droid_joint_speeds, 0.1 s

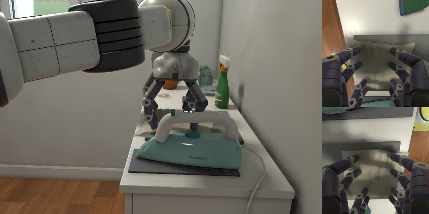R joints 98 0 -94 47 -81 92 79, 872 4 846, 0 0 -100, -85 53 0, 106, tips 29 -66 235, 29 65 234, -29 67 234, -29 -66 234. L joints 91 6 -74 39 -101 100 0, 943 149 848, -1 -2 -100, 85 -53 0, 95, tips 30 62 235, 29 -59 235, -29 -63 235, -29 63 235. Torso joints 476. Camera 331 -857 1201, 47 83 -29, 87 -49 2

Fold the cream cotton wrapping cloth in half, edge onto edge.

[0.00, -0.01, 0.00, -0.05, 0.00, 0.01, 0.01, 0.57, 0.000, 0.042, 0.000, 0.000, -0.047, 0.001, 0.000, -0.048, 0.000, 0.000, 0.045, 0.002, 0.05, -0.17, -0.01, -0.34, 0.00, -0.03, -0.18, 0.63, 0.000, -0.047, 0.000, 0.000, 0.043, 0.000, 0.000, 0.044, 0.000, 0.000, -0.045, 0.000, 0.000]
